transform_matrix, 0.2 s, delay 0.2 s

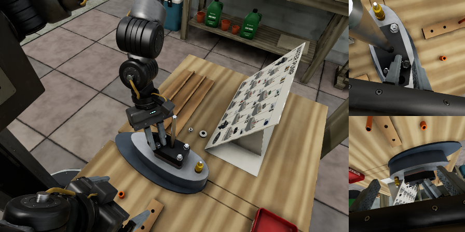R 469 -9 992, 17 56 -81, -96 29 0, 110. L 473 173 946, 33 -29 -90, -65 -76 0, 22. Base. Camera 602 -128 1468, -18 61 -77, 94 34 5
right matrix: -0.237 -0.956 0.172 0.469 -0.772 0.293 0.564 -0.009 -0.589 0.001 -0.808 0.992; gripper: 0.110
left matrix: 0.686 -0.646 0.335 0.473 -0.580 -0.763 -0.286 0.173 0.440 0.002 -0.898 0.946; gripper: 0.022
base: 0.000 0.000 0.000

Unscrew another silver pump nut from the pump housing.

left matrix: 0.686 -0.645 0.335 0.473 -0.579 -0.764 -0.285 0.173 0.440 0.002 -0.898 0.946; gripper: 0.000
